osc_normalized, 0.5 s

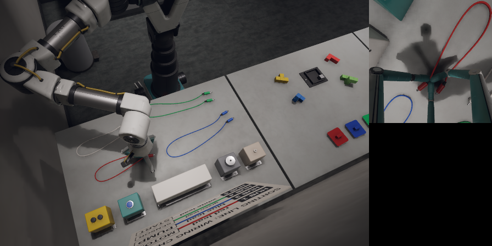R 519 -321 -6, 1 0 -100, -100 -6 -1, 2, tips 0 -9 165, 5 3 166, -6 5 166. Base. Camera 815 -343 910, -36 23 -90, 45 89 5

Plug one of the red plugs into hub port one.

[0.093, 0.310, 0.163, 0.014, -0.021, -0.543, 1.00, 0.000, 0.000, 0.000, -0.006, -0.005, -0.002, 0.000, 0.000, 0.000, 0.000, 0.000, 0.000]
